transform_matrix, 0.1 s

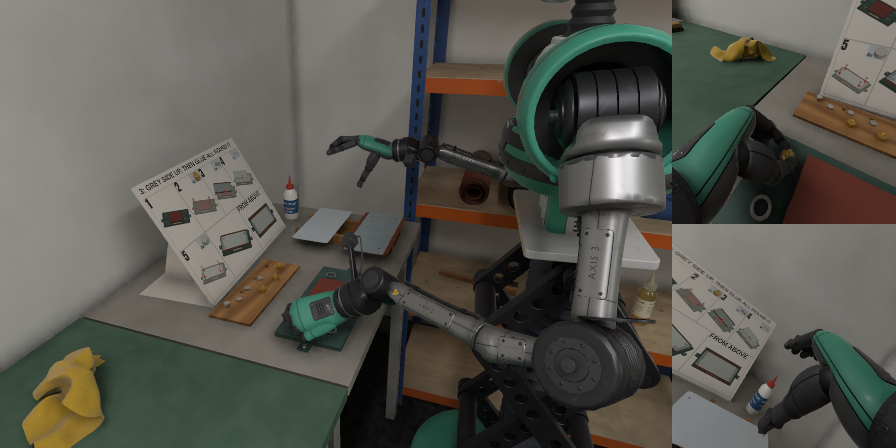R 477 -279 207, 71 -1 -70, 70 0 71, 96, tips 15 -12 123, 21 106 124, 4 106 125, -13 107 122, -28 104 102. L 458 149 27, 44 -51 -74, -77 -64 -1, 3, tips 15 -35 124, 16 -60 125, 7 -45 63, -10 -42 56, -22 -41 51. Base. Camera 178 829 579, 26 -87 -43, -96 -28 -1
right matrix: 0.006 0.702 0.712 0.477 1.000 -0.003 -0.006 -0.279 -0.002 0.712 -0.702 0.207; gripper: 0.096; thumb: 0.015 -0.012 0.123; index: 0.021 0.106 0.124; middle: 0.004 0.106 0.125; ring: -0.013 0.107 0.122; little: -0.028 0.104 0.102
left matrix: 0.468 -0.767 0.439 0.458 -0.574 -0.642 -0.509 0.149 0.672 -0.014 -0.740 0.027; gripper: 0.003; thumb: 0.015 -0.035 0.124; index: 0.016 -0.060 0.125; middle: 0.007 -0.045 0.063; ring: -0.010 -0.042 0.056; little: -0.022 -0.041 0.051
base: 0.000 0.000 0.000

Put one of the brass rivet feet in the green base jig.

left matrix: 0.468 -0.767 0.439 0.458 -0.574 -0.642 -0.508 0.149 0.671 -0.014 -0.741 0.026; gripper: 0.000; thumb: 0.016 -0.040 0.123; index: 0.016 -0.055 0.123; ring: -0.011 -0.043 0.056; little: -0.021 -0.041 0.051
